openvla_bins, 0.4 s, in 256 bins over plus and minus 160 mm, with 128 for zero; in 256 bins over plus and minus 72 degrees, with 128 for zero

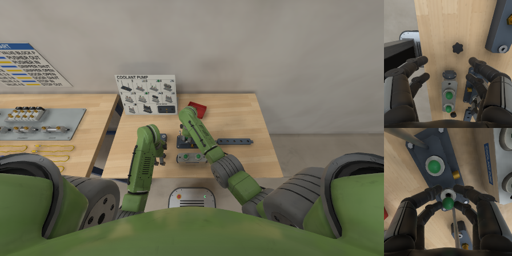R -18 64 847, 0 50 86, -34 81 -47, 19, tips 18 -17 147, 18 17 146, -18 18 146, -18 -18 147. L -174 154 731, 0 50 87, 0 -87 50, 74, tips 19 45 147, 18 -45 147, -18 -45 146, -18 45 147. Base. Head 0 60. Camera 851, 0 -50 -87

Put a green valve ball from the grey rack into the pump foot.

127 135 141 128 128 128 38 128 128 128 128 128 128 128 127 128 128 129 128 128 128 128 128 128 128 151 128 128 128 128 128 128 128 128 128 128 128 128 128 128 128 128 128
